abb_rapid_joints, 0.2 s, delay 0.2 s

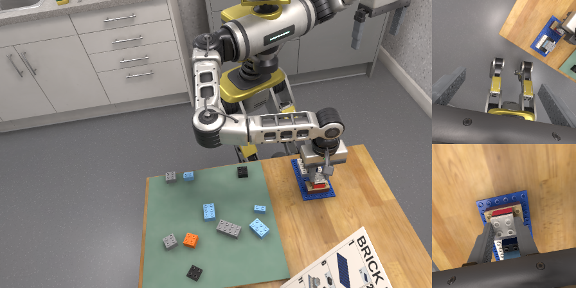R joints 81 31 -87 93 -98 89 86, 467 -117 71, 0 0 -100, -41 -91 0, 31. L joints 131 30 -91 93 -53 106 -117, 370 105 386, 0 0 -100, -9 -100 0, 110. Torso joints 322. Base. Camera 851 -563 823, -65 25 -72, 48 87 -13
T_ROB_R: MoveAbsJ [81.3,31.5,-86.6,93.2,-97.6,89.2,85.5], vmax, fine, tool0;
T_ROB_R: g_MoveTo 30.6;
T_ROB_L: MoveAbsJ [130.9,29.8,-91.0,92.6,-52.7,106.4,-117.3], vmax, fine, tool0;
T_ROB_L: g_MoveTo 110.0;
Set_torso [321.6];
Set_base [0.0,0.0,0.0];

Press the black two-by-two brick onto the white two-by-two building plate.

T_ROB_R: MoveAbsJ [81.0,31.5,-86.7,93.1,-97.8,89.0,85.5], vmax, fine, tool0;
T_ROB_R: g_MoveTo 45.6;
Set_base [0.1,0.0,0.0];
